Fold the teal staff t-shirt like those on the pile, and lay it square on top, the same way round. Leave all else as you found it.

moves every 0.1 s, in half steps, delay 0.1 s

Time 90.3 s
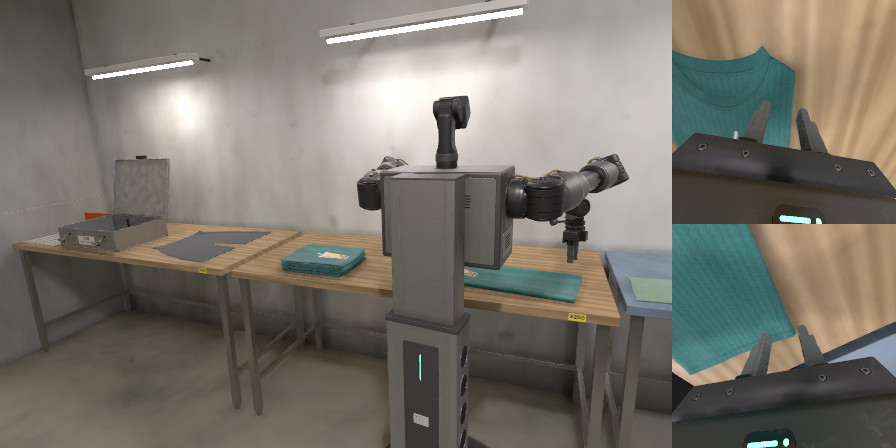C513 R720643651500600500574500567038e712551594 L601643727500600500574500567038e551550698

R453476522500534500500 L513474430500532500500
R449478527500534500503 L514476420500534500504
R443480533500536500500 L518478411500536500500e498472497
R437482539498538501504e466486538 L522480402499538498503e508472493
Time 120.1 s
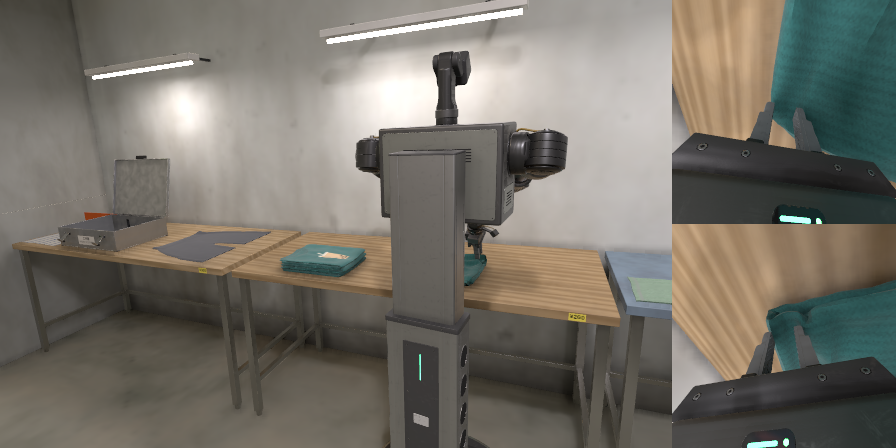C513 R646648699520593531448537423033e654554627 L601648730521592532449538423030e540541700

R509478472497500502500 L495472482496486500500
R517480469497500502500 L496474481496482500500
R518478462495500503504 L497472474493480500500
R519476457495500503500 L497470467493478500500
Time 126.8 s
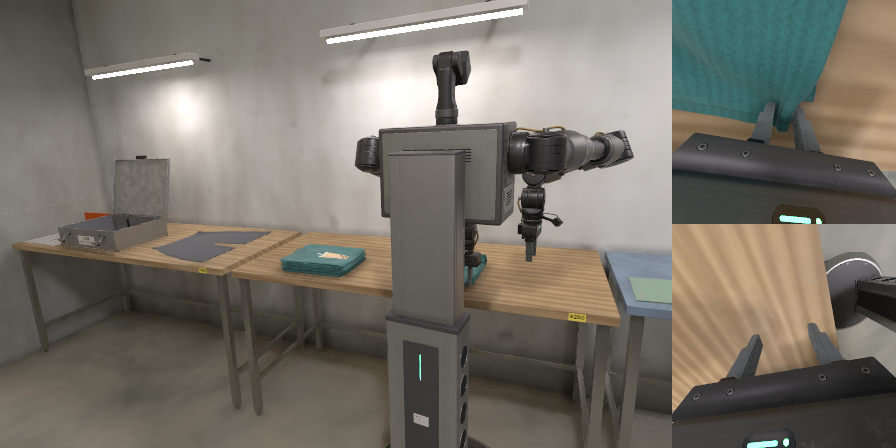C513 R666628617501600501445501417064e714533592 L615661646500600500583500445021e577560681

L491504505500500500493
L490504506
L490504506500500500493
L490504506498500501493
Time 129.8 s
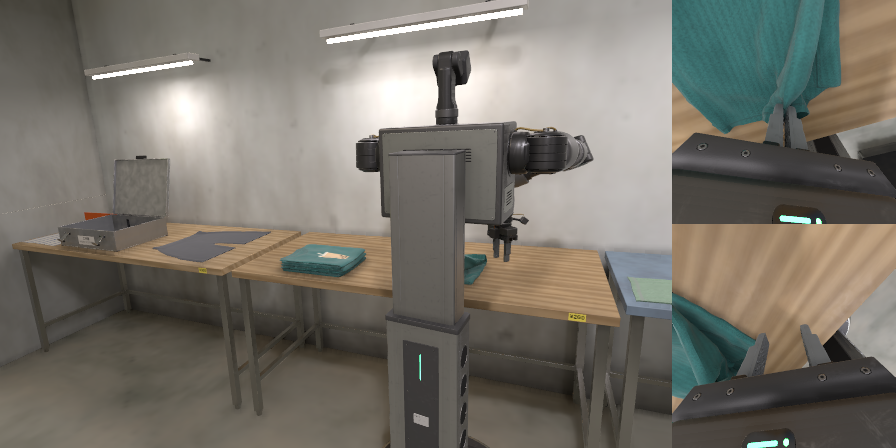C513 R645635636500600500539500408045e692537614 L600636667500600500547500412005e556534697

R461518529501464502500 L475470549500518500500e460464514
R463520528502464499500 L475472549501518502500e465464511
R465520527502466499500e473504518 L473474550501518502500e460468511
R464520525500468500500e457508525 L474478547500516500500e459474509
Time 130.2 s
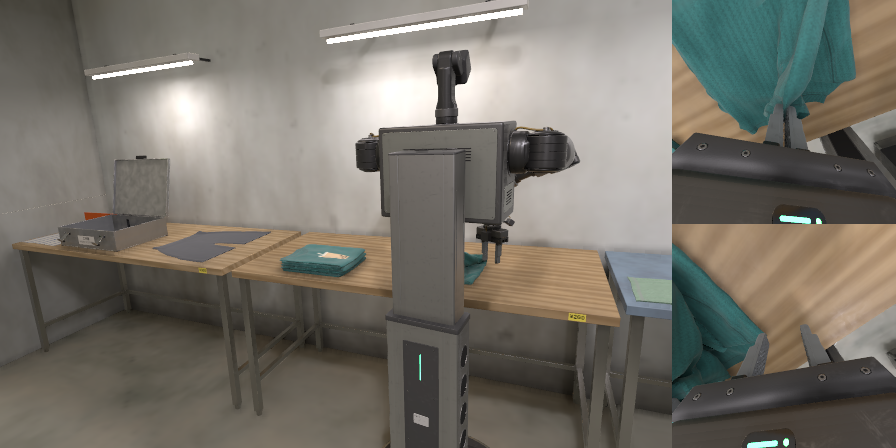C513 R637639642500600500560500420045e684539619 L595630677500600500536500407005e548528700

R467518526500470500500e457508522 L474478547500514500500
R467518526500472500500e456508520 L478478547500514500500
R471520521500476500500e463510516 L478482542500514500500
R474516519500478500500 L481484539500512500500
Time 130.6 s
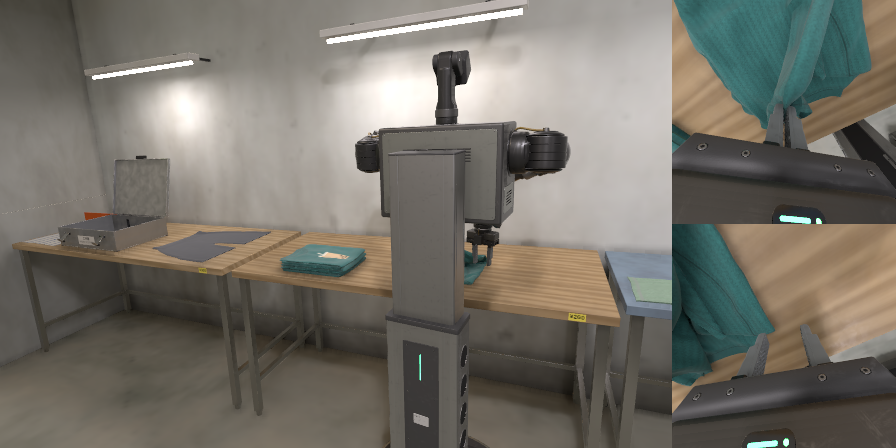C513 R631642647499600499575500434045e675541623 L590626686500600500527500404005e541523701

R478514517502480499500 L483486535500510500500
R480510514503484501500 L486488529500508500500
R488506507501490502500 L491492517
hold
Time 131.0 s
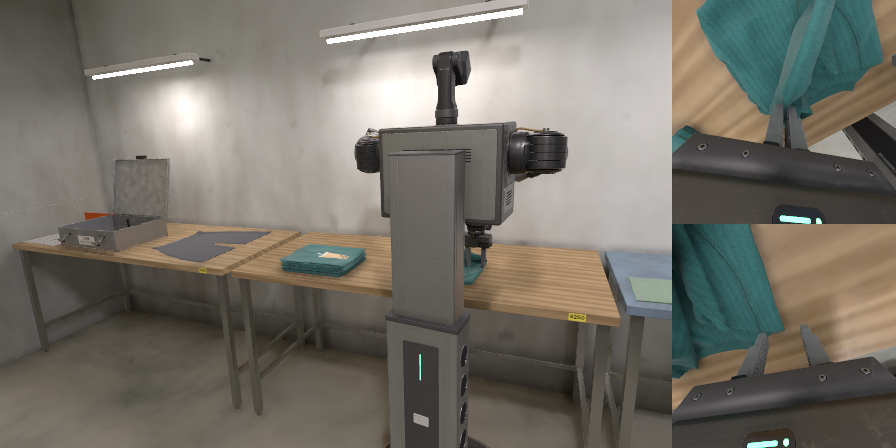C513 R626645650499600500583501444045e671542625 L587623693500600500520500402005e536521702

R500500500
hold
L500500500
hold
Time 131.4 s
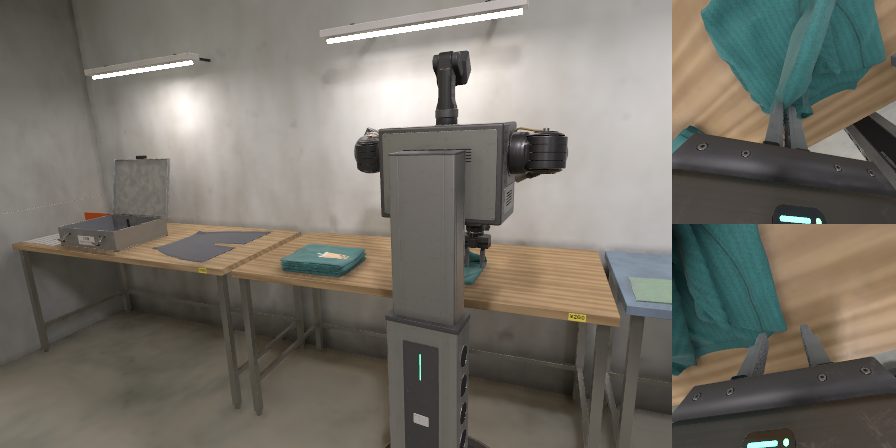C513 R626645650499600500583501445045e671542625 L587623693500600500520500402005e536521702

hold
hold
hold
R502510499
R502518499
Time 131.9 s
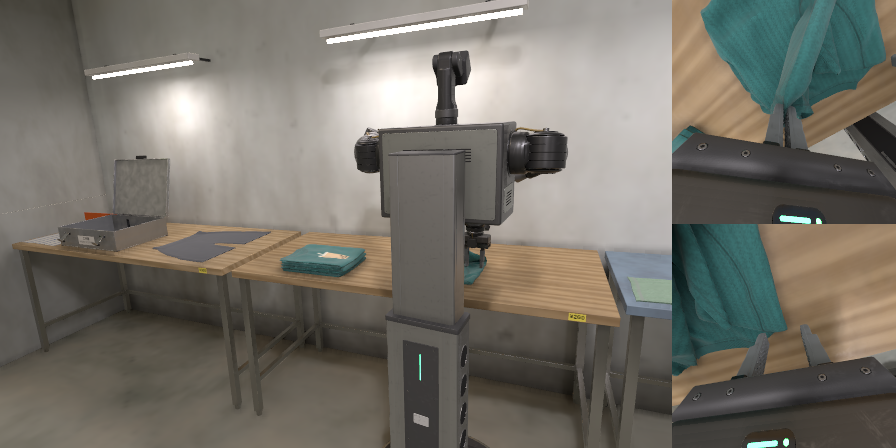C513 R626645650499600500583501445045e671542625 L587623693500600500520500402005e536521702

R501528497499500498500
R502532499
R503536498
R505538497502500499500
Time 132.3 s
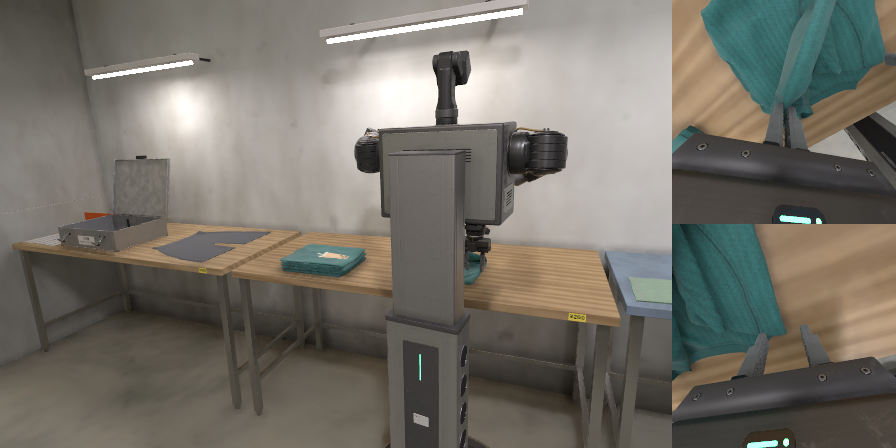C513 R626651650500600499583500445045e669547624 L587623693500600500520500402005e536521702

R505538497
R503536498
R503530498
R502524499
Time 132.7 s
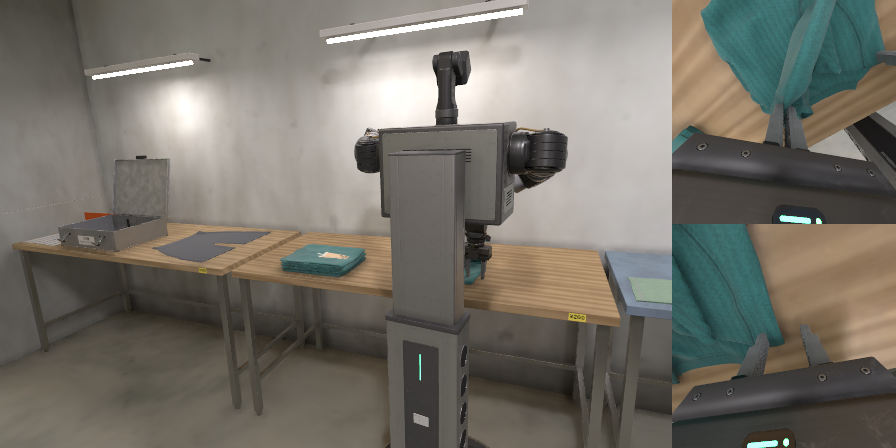C513 R627658650500600500583500445045e668552624 L587623693500600500520500402005e536521702

R502514499
hold
hold
hold
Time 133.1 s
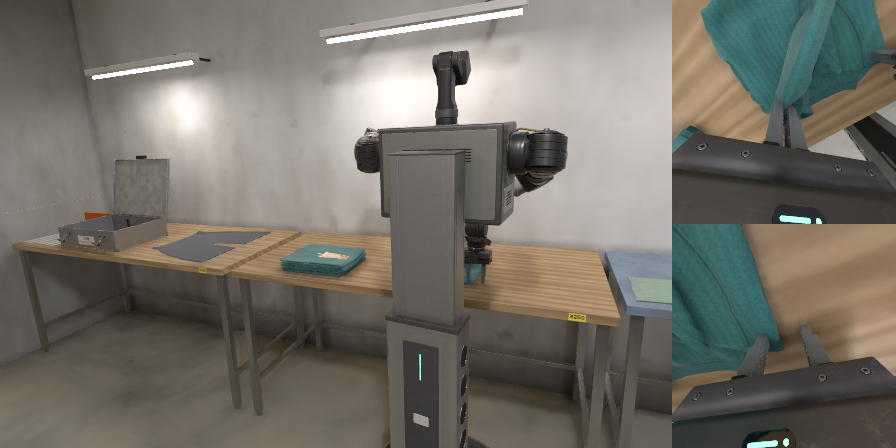C513 R628661650500600500583500445045e668553623 L587623693500600500520500402005e536521702

hold
R500502500
hold
R500502500
R500502500
hold
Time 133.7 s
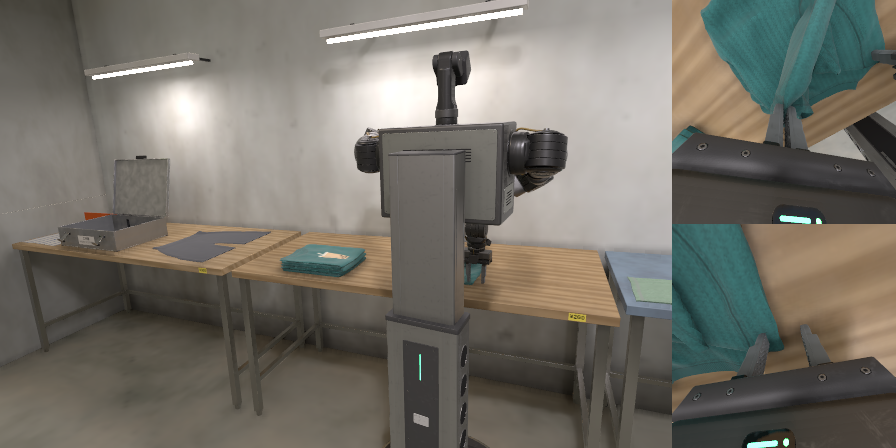C513 R628661650500600500583500445045e668554623 L587623693500600500520500402005e536521702

R500502500
R500502500
R500504500
hold
hold
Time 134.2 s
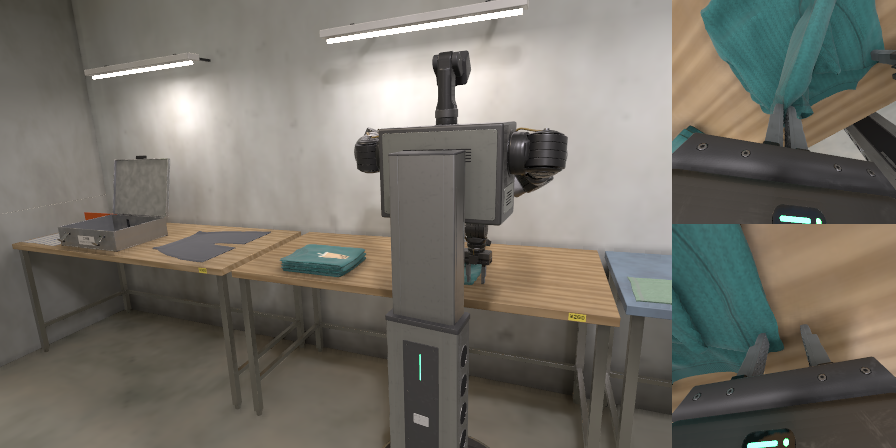C513 R628661650500600500583500445045e668554623 L587623693500600500520500402005e536521702

hold
R498500501
R495502503
R491502505
R488502507
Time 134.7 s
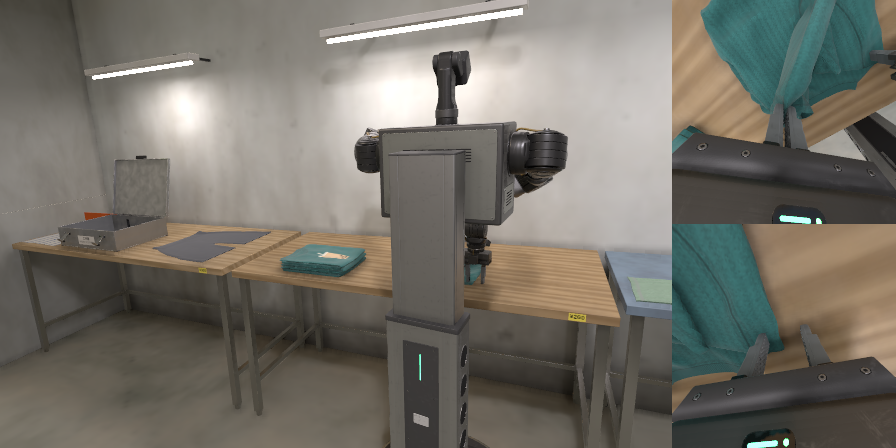C513 R627662650500600500583500445045e667554623 L587623693500600500520500402005e536521702

R486500508
R485502511
R485502511
R483502510
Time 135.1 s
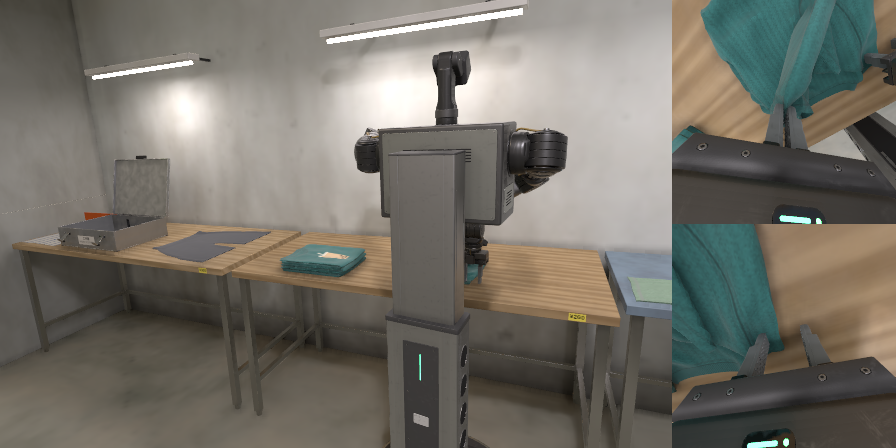C513 R624662652500600500583500445045e664555624 L587623693500600500520500402005e536521702

R483500510
R484502512
R485502511
R487502510
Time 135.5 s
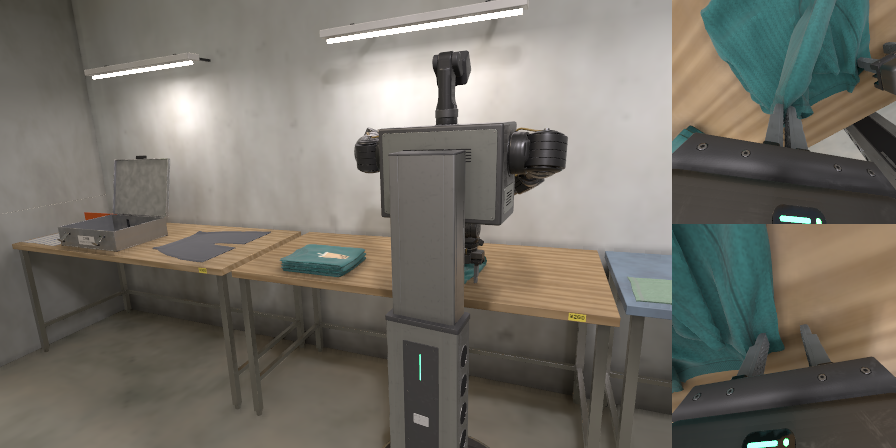C513 R621662654500600500583500445045e660555625 L587623693500600500520500402005e536521702

R486500508
R488502507
R492502507
hold
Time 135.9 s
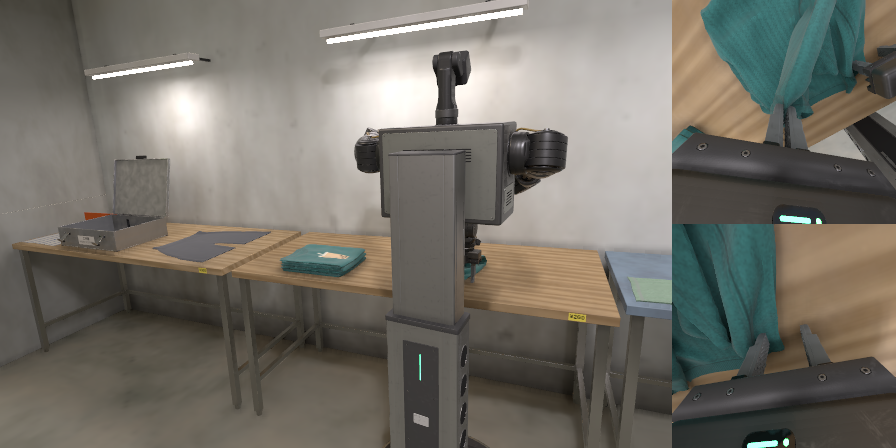C513 R619662655500600500583500445045e658556626 L587623693500600500520500402005e536521702

R498502501
hold
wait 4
R505502497
R512500493
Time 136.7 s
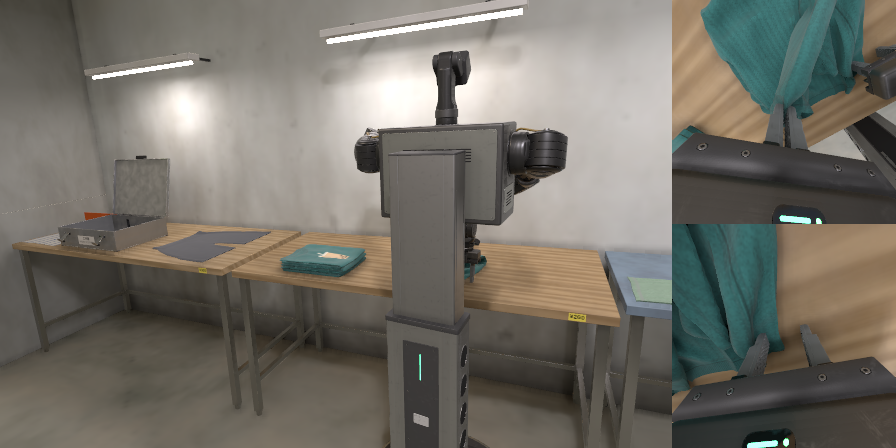C513 R619662656500600500583500445045e658556626 L587623693500600500520500402005e536521702

R516502488
R522502485
R522502485
R523502484
